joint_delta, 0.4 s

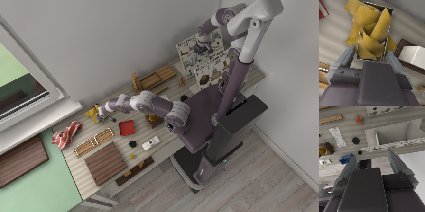R joints 6 5 15 123 0 37 -6, 351 -218 351, 0 0 -100, 0 -100 0, 94. L joints 36 79 31 31 38 18 -57, 563 502 34, 45 10 -89, 22 -97 0, 94. Torso joints 830. Base. Camera -303 471 1345, 45 -23 -86, -56 -82 -7

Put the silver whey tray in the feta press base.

R500502500498500500501500 L500517494486504500497500 B500500500
